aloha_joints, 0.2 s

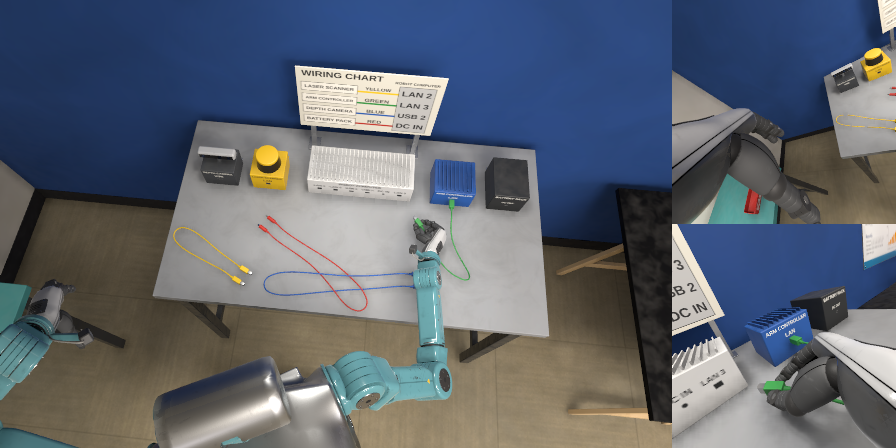R joints -15 35 32 91 12 -25 100, 422 -653 41, 86 5 -50, 8 -100 3, 3, tips 16 32 124, 16 57 125, 7 43 66. L joints 125 48 -59 110 94 -115 61, 391 227 489, 0 0 -100, -100 0 0, 96, tips 15 12 123, 21 -106 124, 4 -106 125. Torso joints 341. Base. Camera -14 -151 1434, 36 -17 -92, -41 -91 1
[2.181, 0.839, -1.037, 1.915, 1.634, -2.008, 1.065, 1.00, 0.015, 0.012, 0.123, 0.021, -0.106, 0.124, 0.004, -0.106, 0.125, -0.265, 0.611, 0.550, 1.582, 0.205, -0.428, 1.746, 0.03, 0.016, 0.032, 0.124, 0.016, 0.057, 0.125, 0.007, 0.043, 0.066, 0.341, 0.000, 0.000, 0.000]

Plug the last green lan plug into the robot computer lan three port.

[2.182, 0.838, -1.036, 1.913, 1.634, -2.009, 1.064, 1.00, 0.015, 0.012, 0.123, 0.021, -0.106, 0.124, 0.004, -0.106, 0.125, -0.286, 0.631, 0.568, 1.628, 0.223, -0.469, 1.756, 0.00, 0.016, 0.038, 0.123, 0.017, 0.052, 0.124, 0.007, 0.043, 0.065, 0.340, 0.000, 0.000, 0.000]
